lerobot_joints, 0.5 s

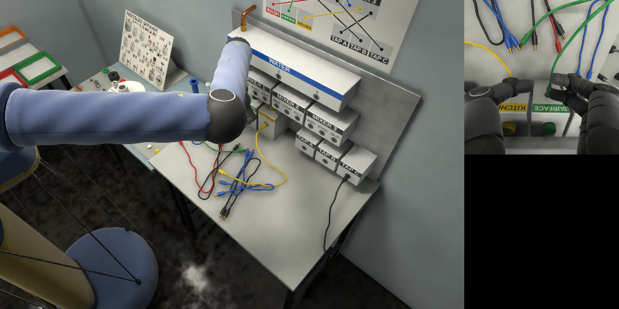R joints 77 36 -98 84 -67 -12 40, 854 -221 940, 11 5 -99, -11 99 4, 26, tips 0 -25 158, 15 23 160, -15 24 160. Torso joints 930. Base. Camera 254 -969 1961, 35 49 -80, 76 -64 -6
{"j1.pos": 77.1, "j2.pos": 36.2, "j3.pos": -97.8, "j4.pos": 84.1, "j5.pos": -66.8, "j6.pos": -11.7, "j7.pos": 39.7, "grip.pos": 17, "thumb_x.pos": 0.0, "thumb_y.pos": -25.4, "thumb_z.pos": 158.3, "index_x.pos": 15.2, "index_y.pos": 23.5, "index_z.pos": 160.2, "middle_x.pos": -15.2, "middle_y.pos": 23.5, "middle_z.pos": 160.1, "t1.pos": 929.9, "forward.pos": 0.0, "left.pos": 0.0, "turn_left.pos": 0.0}

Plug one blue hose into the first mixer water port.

{"j1.pos": 76.9, "j2.pos": 30.7, "j3.pos": -97.2, "j4.pos": 83.8, "j5.pos": -68.2, "j6.pos": -10.3, "j7.pos": 42.8, "grip.pos": 17, "thumb_x.pos": 0.0, "thumb_y.pos": -25.5, "thumb_z.pos": 158.6, "index_x.pos": 15.2, "index_y.pos": 23.8, "index_z.pos": 160.3, "middle_x.pos": -15.2, "middle_y.pos": 23.4, "middle_z.pos": 160.2, "t1.pos": 928.5, "forward.pos": 0.0, "left.pos": 0.0, "turn_left.pos": 0.0}
